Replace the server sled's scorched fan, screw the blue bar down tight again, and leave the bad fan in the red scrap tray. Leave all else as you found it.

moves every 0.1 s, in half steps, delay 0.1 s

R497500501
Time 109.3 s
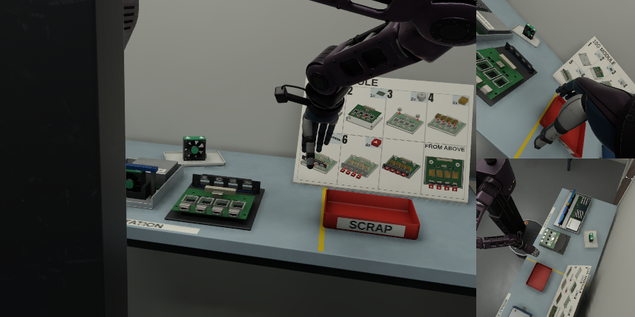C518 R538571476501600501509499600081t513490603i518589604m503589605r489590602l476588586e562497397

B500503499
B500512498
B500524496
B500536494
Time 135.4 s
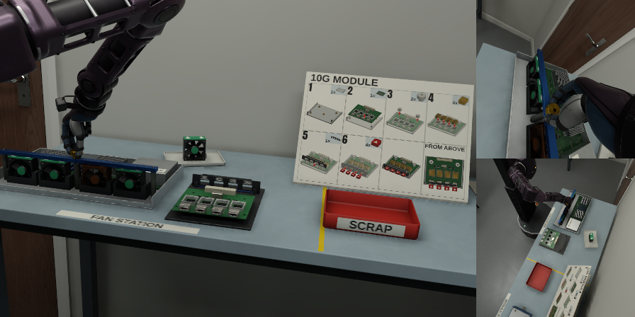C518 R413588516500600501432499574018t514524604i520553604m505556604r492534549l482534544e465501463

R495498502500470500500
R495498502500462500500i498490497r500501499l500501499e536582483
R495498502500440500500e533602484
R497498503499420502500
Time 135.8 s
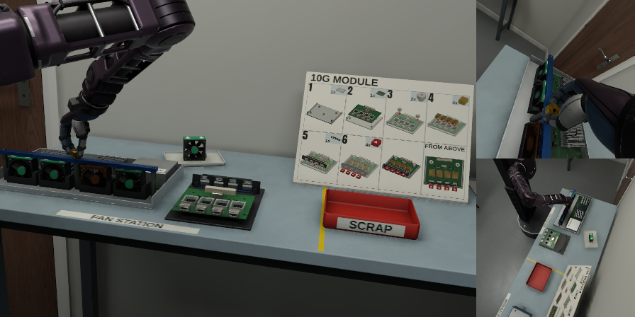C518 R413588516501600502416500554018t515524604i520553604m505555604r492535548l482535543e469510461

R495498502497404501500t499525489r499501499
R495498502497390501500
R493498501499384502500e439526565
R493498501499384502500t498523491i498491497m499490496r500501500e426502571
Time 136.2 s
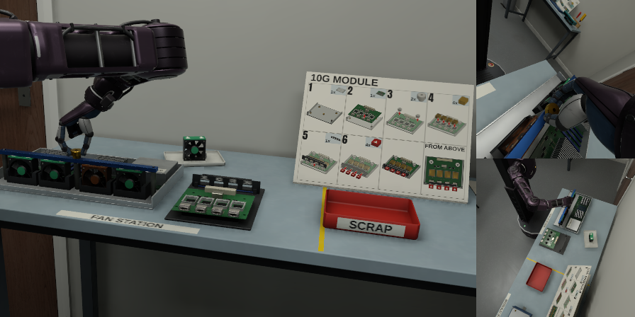C518 R413588516500600501401500488018t515524604i520554605m505555604r491536547l482535542e468525465

R493498501497414501500t499511497i499496499m500496499e437486556
R491498501t500499500i500501500m500501500r500499500
R491498501498524499500t500497500i500502500m501503500r500499500
R494498499500578500500t499496500i500504500m500505500
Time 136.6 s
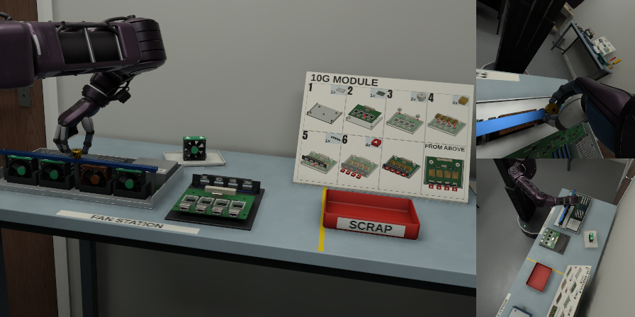C518 R413588516499600500416499445021t517522604i520555605m505556604r491536547l482535542e457524475

R496498498500610500500t497492500i500509500m500508501r500500501l500499501e565480439
R497498497499616502500t496492500i500509500m500506501r500499505l500498504
R497498497499610502500t497495500i500506500r500499504l500499503e541450450
R496498498501602503500i500502500l501499505
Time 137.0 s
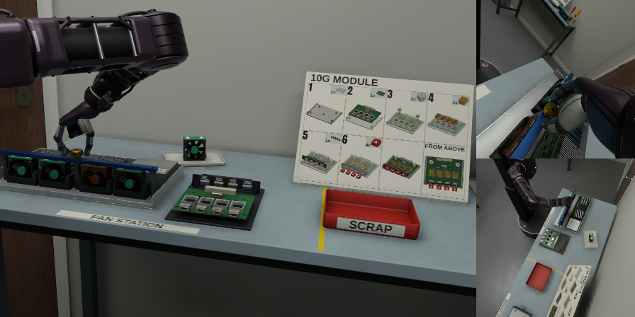C518 R413588516500600501401500515037t514514604i520564605m505563605r491534550l481534545e467520465

R496498500502590501500m500501500r500500502
R494496498501566503500t500501500l500500502
R498496499499546502500r500500502l500500501e466430514
R499498497500536500500r500500502l500500501e482468506
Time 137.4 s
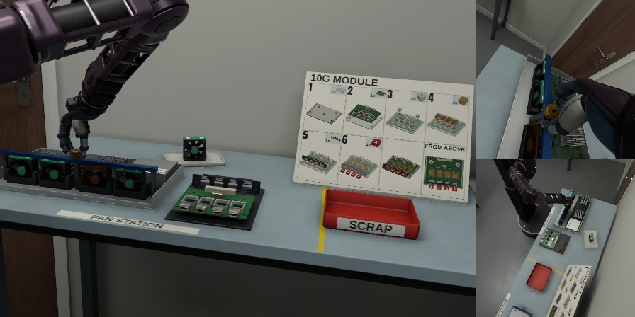C518 R413588517500600502424499564039t513514604i520565605m505564605r492534552l482533548e467505462

R497500497498532499500
R496498498500534500500r500500502
R499498502500534500500l500500501
R499500502502540501500
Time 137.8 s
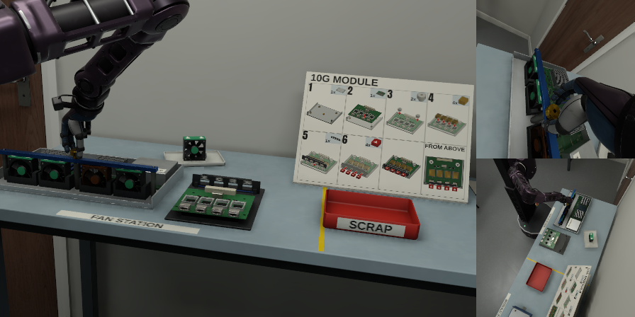C518 R413588517500600501441499580038t513514604i520565605m505565605r492534555l482533549e467504461

R496500498500566500500e524568489
R498500499500598500500
R499498502502616501500e476544535
R497498501503618499500e448512560
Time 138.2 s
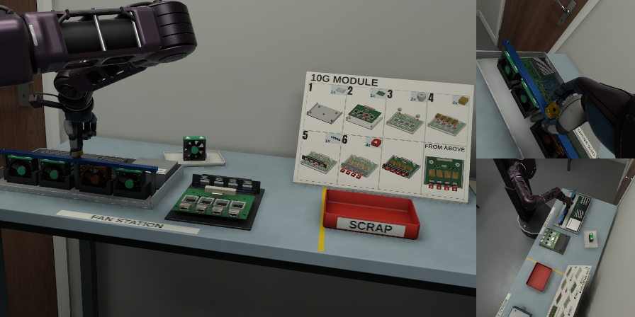C518 R414588517500600500489500599038t513514604i520565605m505565605r492534555l482533550e471516460

R496498500501618498500e421476577
R496500498498618499500e396442582
R498500499499616497500e375416575
R499498497499610497500t500505500i500495500m500494500e375424558
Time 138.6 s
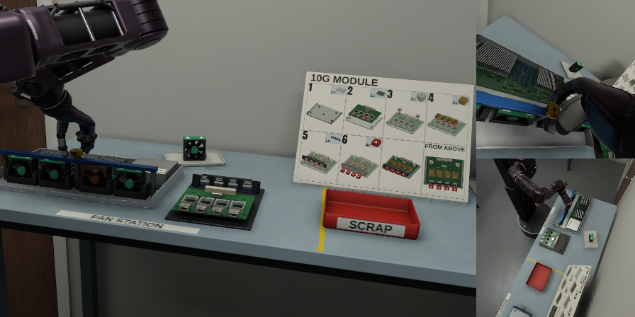C518 R414588517500600500565500576038t513514604i520565605m505565605r492534555l482533550e457513474

R498494499500574496500t500511500i500489500m500489500e412448534
R499496497t500508500i500491500m500492500e455470513
R501498498498504499500t500506499i499498500m500498499e481482503
R499500497500496500500t501513496i499497499m500495497r500500498l501500498e487486501
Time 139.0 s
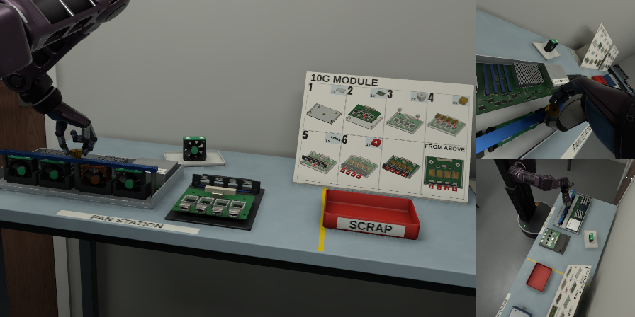C518 R415588517501600500591499542022t513522604i520556605m505558606r492534555l482533550e439502481

Rt502523491i498492497m499490495e489486500
R499498497500490500500t502524491i499490497r500500497e493484497
R501498498500454500500t502524490i499487496m499486495l501500498e514478487
R501498498500412500500r500500498e554490471
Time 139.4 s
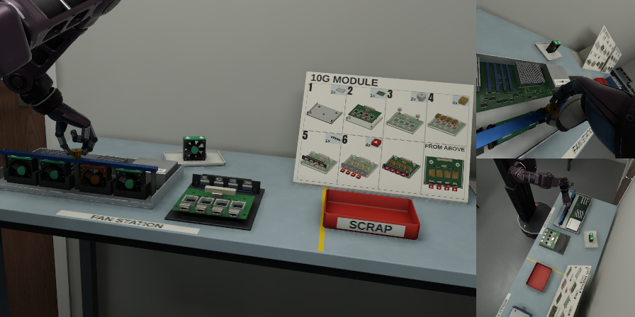C518 R414588517501600500587499548019t514525603i519556605m505557604r492534553l482533548e437499481

R499498497500388500500t501525490r500500498l500500498e603522453
R498498499500382500500r500500498l500500498e630556436
R498498499500380500500r500500498e631570421
R498498499500380500500e609566418
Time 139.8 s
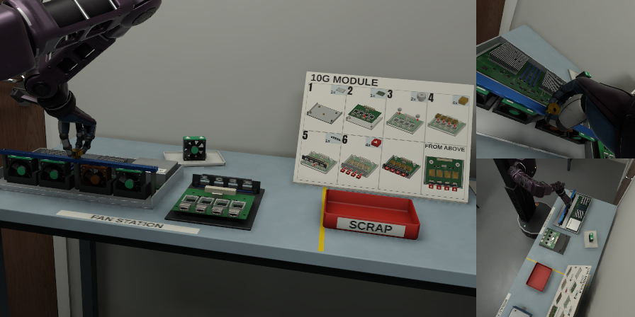C518 R414588517501600500531500595018t514525604i520555604m504556604r492534551l482533546e454503473

R498498499502380501500r500501498l500500498e579540427
R498500499502386501500
R497498501504414502500
R497498503502444501500
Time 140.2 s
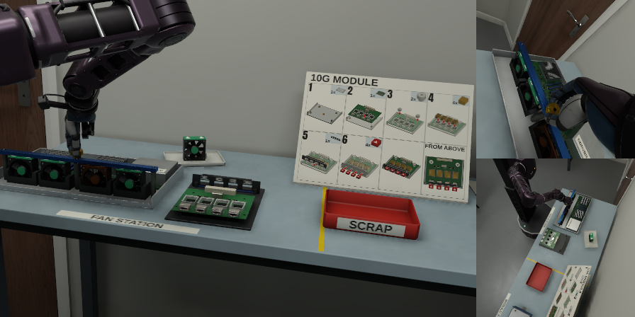C518 R413588517501600501453500588018t514525604i520554604m504556604r492535549l482533544e469509461

R497498503499464502500t500525489r500501499l500501499e471456516
R497498503500468500500e477470514
R497498503502470501500e497500503
R497498503502470501500
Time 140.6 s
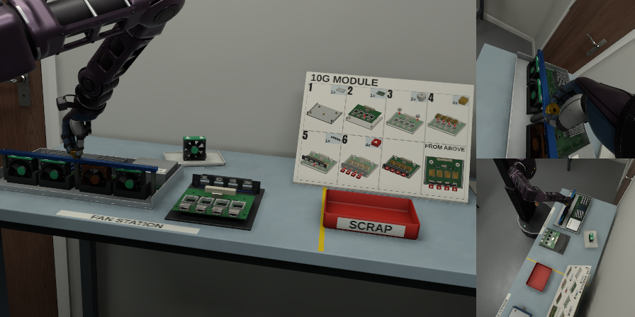C518 R413588516500600501432499573018t514524604i520554604m504556604r492535548l482534543e465501463

R495498502502468501500
R495500502500454500500e536588483
R497498503500430500500
R497498503500414500500t499527489i498491497m501489496r499501499l500501500
